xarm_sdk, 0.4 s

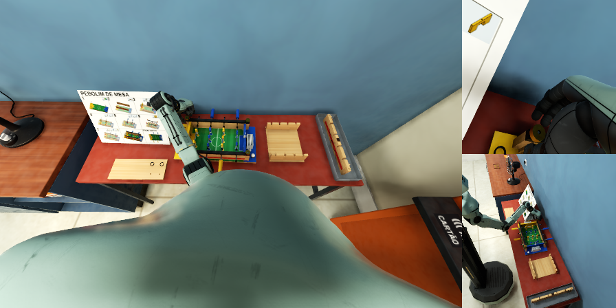R 656 379 107, 0 0 -100, 98 -21 0, 40, tips 19 27 149, 30 86 150, 8 86 150, -13 49 79. Base. Head 10 62. Camera 93 12 807, 46 8 -88, 17 -99 0
arm.set_servo_cartesian([655.8, 378.8, 107.0, 180.0, 0.0, 78.0])
arm.set_gripper_position(293)
arm.move_thumb(19.0, 27.4, 148.8)
arm.move_index(30.2, 85.9, 150.3)
arm.move_middle(8.3, 86.4, 150.2)
arm.move_ring(-13.2, 48.6, 79.1)
base.move(0.0, 0.0, 0.0)
head.move(9.9, 62.1)

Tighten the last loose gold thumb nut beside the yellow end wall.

arm.set_servo_cartesian([655.8, 376.3, 107.7, 180.1, -0.2, 111.2])
arm.set_gripper_position(294)
arm.move_thumb(19.8, 26.5, 148.6)
arm.move_index(30.2, 85.8, 150.3)
arm.move_middle(8.3, 86.3, 150.3)
arm.move_ring(-13.2, 48.8, 78.9)
head.move(10.0, 62.1)
